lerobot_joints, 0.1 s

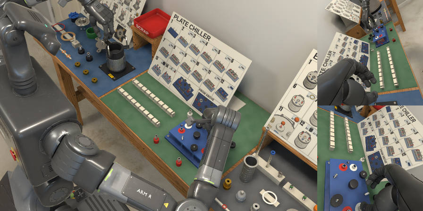R joints 55 56 -41 100 86 -72 -24, 496 -256 118, 0 1 -100, 57 82 0, 37, tips 15 20 124, 23 73 125, 7 73 125, -10 40 66, -22 39 59. L joints 93 73 -67 111 115 -77 -26, 402 265 264, 0 0 -100, -39 92 0, 14, tips 15 -32 124, 24 -61 126, 6 -61 125, -10 -40 66, -22 -40 59. Torso joints 251. Base. Camera -105 -748 1103, 41 53 -75, 79 -61 0
{"right_j1.pos": 54.6, "right_j2.pos": 56.3, "right_j3.pos": -41.2, "right_j4.pos": 99.8, "right_j5.pos": 86.2, "right_j6.pos": -72.4, "right_j7.pos": -23.8, "right_grip.pos": 39, "right_thumb_x.pos": 15.1, "right_thumb_y.pos": 20.5, "right_thumb_z.pos": 124.0, "right_index_x.pos": 23.4, "right_index_y.pos": 72.9, "right_index_z.pos": 125.2, "right_middle_x.pos": 6.6, "right_middle_y.pos": 72.6, "right_middle_z.pos": 125.3, "right_ring_x.pos": -10.1, "right_ring_y.pos": 40.0, "right_ring_z.pos": 65.9, "right_little_x.pos": -21.6, "right_little_y.pos": 39.2, "right_little_z.pos": 59.2, "left_j1.pos": 93.1, "left_j2.pos": 73.2, "left_j3.pos": -66.8, "left_j4.pos": 111.4, "left_j5.pos": 114.7, "left_j6.pos": -77.2, "left_j7.pos": -26.3, "left_grip.pos": 15, "left_thumb_x.pos": 14.7, "left_thumb_y.pos": -32.3, "left_thumb_z.pos": 124.2, "left_index_x.pos": 24.2, "left_index_y.pos": -61.1, "left_index_z.pos": 125.6, "left_middle_x.pos": 6.3, "left_middle_y.pos": -61.4, "left_middle_z.pos": 125.0, "left_ring_x.pos": -9.7, "left_ring_y.pos": -39.9, "left_ring_z.pos": 65.9, "left_little_x.pos": -21.8, "left_little_y.pos": -39.6, "left_little_z.pos": 59.2, "t1.pos": 251.3, "forward.pos": 0.0, "left.pos": 0.0, "turn_left.pos": 0.0}

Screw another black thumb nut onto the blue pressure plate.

{"right_j1.pos": 56.8, "right_j2.pos": 53.3, "right_j3.pos": -42.5, "right_j4.pos": 96.5, "right_j5.pos": 78.7, "right_j6.pos": -70.9, "right_j7.pos": -14.6, "right_grip.pos": 39, "right_thumb_x.pos": 14.7, "right_thumb_y.pos": 19.9, "right_thumb_z.pos": 124.0, "right_index_x.pos": 23.4, "right_index_y.pos": 72.7, "right_index_z.pos": 125.2, "right_middle_x.pos": 6.6, "right_middle_y.pos": 72.6, "right_middle_z.pos": 125.3, "right_ring_x.pos": -10.2, "right_ring_y.pos": 40.1, "right_ring_z.pos": 65.3, "right_little_x.pos": -21.6, "right_little_y.pos": 39.5, "right_little_z.pos": 58.3, "left_j1.pos": 93.1, "left_j2.pos": 73.2, "left_j3.pos": -66.8, "left_j4.pos": 111.4, "left_j5.pos": 114.7, "left_j6.pos": -77.2, "left_j7.pos": -26.3, "left_grip.pos": 15, "left_thumb_x.pos": 14.7, "left_thumb_y.pos": -32.4, "left_thumb_z.pos": 124.2, "left_index_x.pos": 24.1, "left_index_y.pos": -60.9, "left_index_z.pos": 125.5, "left_middle_x.pos": 6.2, "left_middle_y.pos": -60.8, "left_middle_z.pos": 125.0, "left_ring_x.pos": -9.7, "left_ring_y.pos": -39.8, "left_ring_z.pos": 65.9, "left_little_x.pos": -21.7, "left_little_y.pos": -39.6, "left_little_z.pos": 59.2, "t1.pos": 251.3, "forward.pos": 0.0, "left.pos": 0.0, "turn_left.pos": 0.0}
